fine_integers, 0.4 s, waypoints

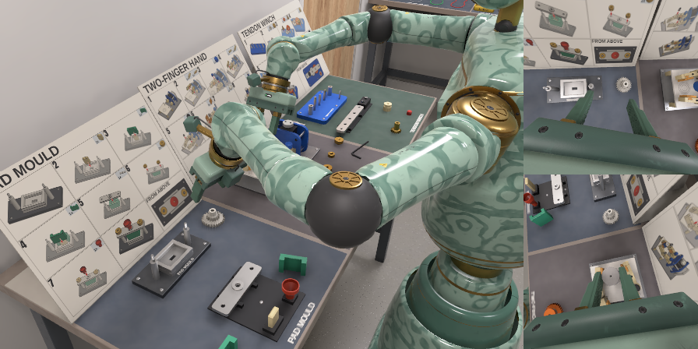R 553 99 931, -1 50 -87, 100 1 0, 29. L 530 359 956, 44 -12 -89, -26 -96 0, 60. Base. Camera 65 969 1539, 40 -71 -58, -87 -49 0
55289,9851,93055,-19224,-19322,-5084,2947,53028,35884,95613,29658,-3970,7196,5995,0,0,0

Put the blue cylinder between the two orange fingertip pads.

55254,9819,92395,-19240,-19330,-5106,0,53033,35803,95619,29656,-3972,7197,5995,3,39,-1
